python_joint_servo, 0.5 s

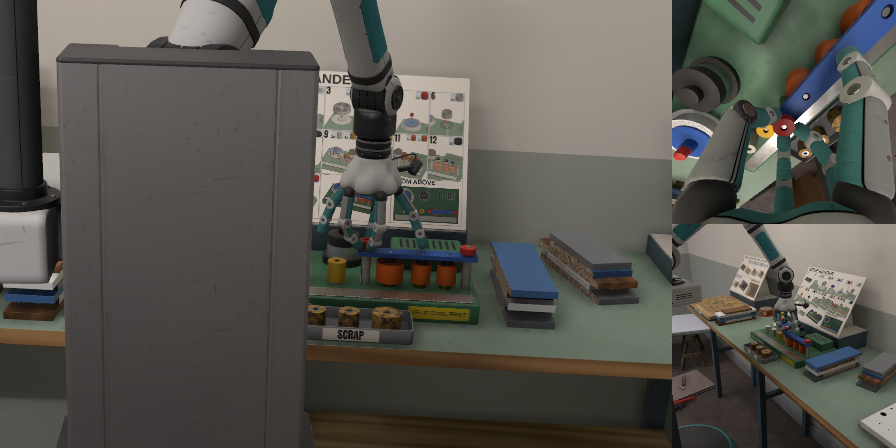R joints 35 41 106 0 33 169, 480 -293 81, 0 0 -100, -92 40 0, 22, tips 0 -19 146, 89 -29 145, 12 15 146, -11 15 146, -89 -29 145. Torso joints 830. Base. Camera -1178 -19 646, 94 -12 -31, -11 -99 5
arm.servo_j([0.609, 0.713, 1.858, 0.000, 0.572, 2.941])
arm.gripper.move(0.022)
arm.move_thumb(0.000, -0.019, 0.146)
arm.move_index(0.089, -0.029, 0.145)
arm.move_middle(0.012, 0.015, 0.146)
arm.move_ring(-0.011, 0.015, 0.146)
arm.move_little(-0.089, -0.029, 0.145)
torso.move(0.830)
base.move(0.000, 0.000, 0.000)

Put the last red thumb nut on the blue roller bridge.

arm.servo_j([0.609, 0.709, 1.863, -0.002, 0.566, 2.816])
arm.gripper.move(0.024)
arm.move_thumb(0.000, -0.020, 0.146)
arm.move_index(0.090, -0.029, 0.145)
arm.move_middle(0.012, 0.015, 0.145)
arm.move_ring(-0.012, 0.016, 0.146)
